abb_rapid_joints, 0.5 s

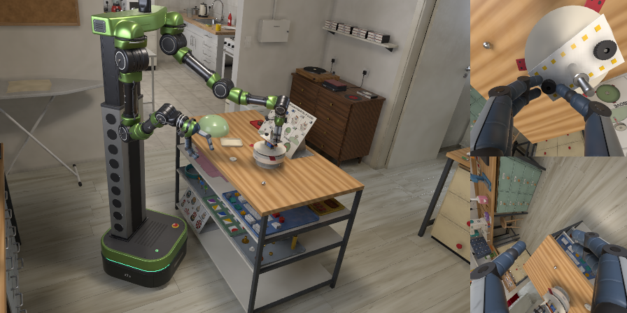R joints 27 -10 141 26 -55 154, 505 -362 325, 62 -12 -78, -78 -1 -62, 72, tips 0 -45 145, 12 44 147, -12 44 147. L joints -3 52 41 -35 -99 -82, 737 234 186, 1 -8 -100, -15 98 -8, 21, tips 0 20 144, 12 -17 145, -12 -19 146. Torso joints 717. Base. Camera 1009 -1755 1093, -22 86 -47, 95 29 9
T_ROB_R: MoveAbsJ [26.6,-10.5,140.6,26.1,-54.9,154.3], vmax, fine, tool0;
T_ROB_R: g_MoveTo 72.2;
T_ROB_R: Set_thumb [0.0,-45.0,145.1];
T_ROB_R: Set_index [11.5,44.1,146.6];
T_ROB_R: Set_middle [-11.5,44.4,146.8];
T_ROB_L: MoveAbsJ [-3.3,52.0,40.7,-34.9,-98.9,-81.5], vmax, fine, tool0;
T_ROB_L: g_MoveTo 20.8;
T_ROB_L: Set_thumb [0.0,19.9,143.9];
T_ROB_L: Set_index [11.5,-17.2,145.5];
T_ROB_L: Set_middle [-11.5,-18.7,145.7];
Set_torso [717.1];
Set_base [0.0,0.0,0.0];

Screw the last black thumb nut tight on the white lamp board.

T_ROB_R: MoveAbsJ [26.7,-10.5,140.6,26.1,-55.0,154.3], vmax, fine, tool0;
T_ROB_R: g_MoveTo 72.7;
T_ROB_R: Set_thumb [0.0,-45.0,145.2];
T_ROB_R: Set_index [11.5,44.2,146.5];
T_ROB_R: Set_middle [-11.5,44.8,146.8];
T_ROB_L: MoveAbsJ [-3.2,54.9,35.1,-34.1,-102.7,-71.6], vmax, fine, tool0;
T_ROB_L: g_MoveTo 21.7;
T_ROB_L: Set_thumb [0.0,20.1,144.7];
T_ROB_L: Set_index [11.5,-19.2,145.5];
T_ROB_L: Set_middle [-11.5,-19.2,145.7];
Set_base [0.1,0.0,0.0];
